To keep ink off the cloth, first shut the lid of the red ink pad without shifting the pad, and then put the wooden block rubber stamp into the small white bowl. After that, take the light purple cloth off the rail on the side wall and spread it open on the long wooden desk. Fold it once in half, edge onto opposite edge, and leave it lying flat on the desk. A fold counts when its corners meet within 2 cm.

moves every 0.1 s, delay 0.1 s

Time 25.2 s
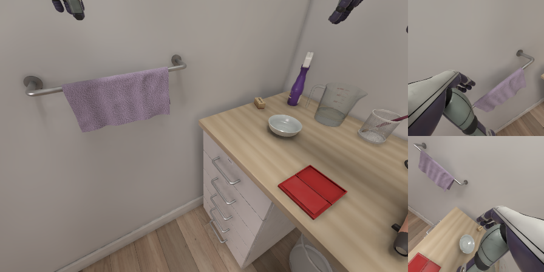C539 R572506335500600500450500587093t515490622i521603619m504605623r487605619l472601598e626492252 L450503341500600500550500413093t515510622i521397619m504395623r487394619l472398598e415485258

hold
R500497499e502502503 L500497499
R501492499e505503508 L501491499e500503506
R501485499e507499510 L501483498e501503509
R501478499e506493511 L501479499e503497508
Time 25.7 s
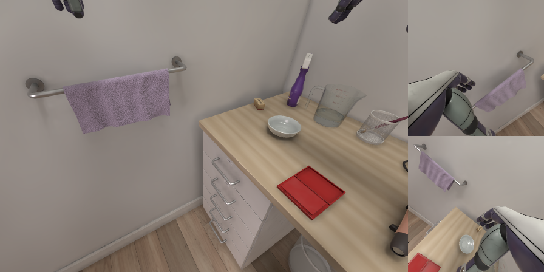C539 R572506335500600500450500587093t515490622i521603619m504605623r487605619l472601598e626495254 L450502341500600500550500413093t515510622i521397619m504395623r487394619l472398598e415487259

R500474499e504489511 L500474499e506492507
R500475499500500500500e503487510 L500475499e506491505
R500479500e503487507 L500480500e505489503
R500482500e503487505 L500483500e503489502
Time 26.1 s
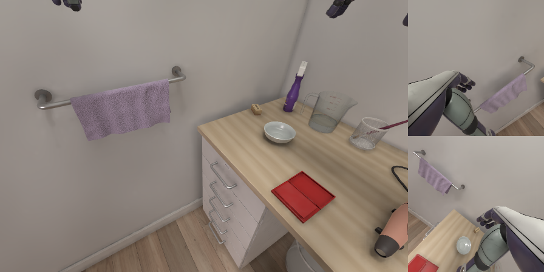C539 R571504337500600500450500587093t515490622i521603619m504605623r487605619l472601598e627500262 L449500343500600500550500413093t515510622i521397619m504395623r487394619l472398598e416494264

R500481500e503486505 L500481500e504489502
R499480499e502485505 L500480500e504488503
R499480500e502485505 L500480500e504488502
R500481500e502485505 L500481500e504489503
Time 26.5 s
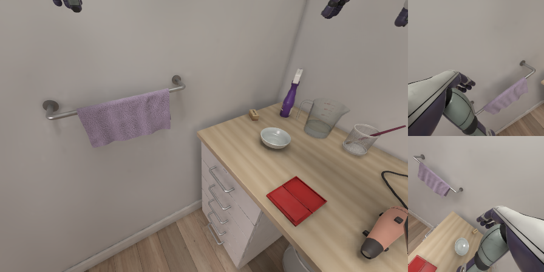C539 R570505339500600500450500587093t515490622i521603619m504605623r487605619l472601598e627502266 L448501345500600500550500413093t515510622i521397619m504395623r487394619l472398598e417497267

R500481500e502485506 L500481500e505489503
R500481500e502486506 L500482500e505490504
R499485500e502488505 L500486500e504494504
R499492500e502494505 L499493501e504501505
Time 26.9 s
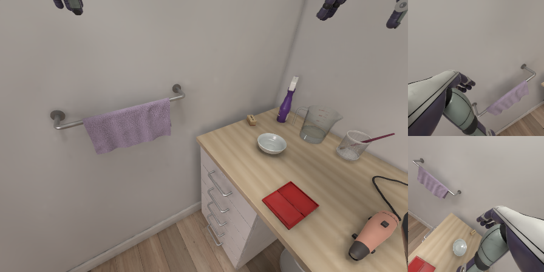C539 R569506341500600500450500587093t515490622i521603619m504605623r487605619l472601598e627505270 L447502346500600500550500413093t515510622i521397619m504395623r487394619l472398598e418502270

Le504505506
R500500501
hold
hold
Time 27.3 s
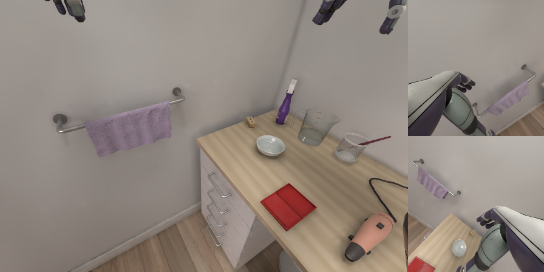C539 R568507342500600500450500587093t515490622i521603619m504605623r487605619l472601598e627506272 L446504347500600500550500413093t515510622i521397619m504395623r487394619l472398598e419506273

hold
Rt500499500i500502499
Rt500492499i500509496m500505498r500502499
Rt498483494i500518489m500514492r500510495l499505497
Rt498478487i500521484m500521485r500518489l499511492
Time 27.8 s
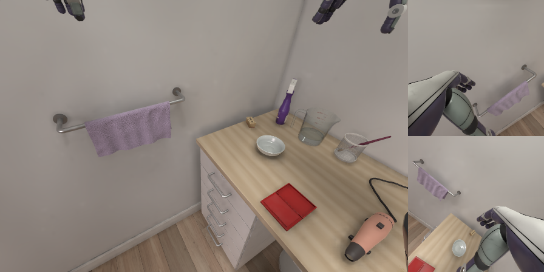C539 R568507342500600500450500587093t515488622i521606618m504606623r487606619l472601598e627506272 L446504347500600500550500413093t515510622i521397619m504395623r487394619l472398598e419505273

Rt501481486i500517486m500521484r500522484l498517484
Rt500490490i500510490m500512489r500517485l498516483
Rt502496494i500504494m500506493
Rt501498497
